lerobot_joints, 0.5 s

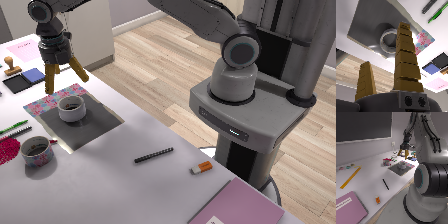R joints 48 52 66 62 -99, 419 -397 133, 0 0 -100, 78 -63 0, 101. Torso joints 430. Camera 725 379 675, -53 -53 -66, -71 71 0
{"j1.pos": 47.8, "j2.pos": 51.6, "j3.pos": 66.1, "j4.pos": 62.4, "j5.pos": -98.8, "grip.pos": 100, "t1.pos": 430.0}

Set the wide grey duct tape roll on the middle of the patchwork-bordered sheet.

{"done": true}
